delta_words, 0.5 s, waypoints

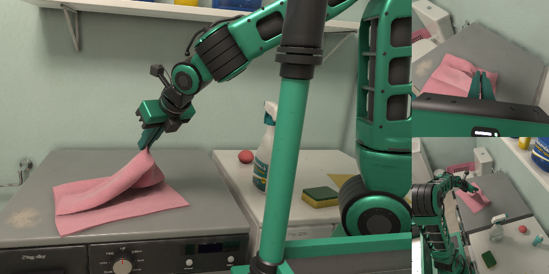R -145 258 774, -45 74 50, 74 0 67, 5. Camera 1266, 2 28 96, 100 -7 0

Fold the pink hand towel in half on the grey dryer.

R right 16 down 8 near 7 tipaway 2 cw 3 tipleft 2 close 2
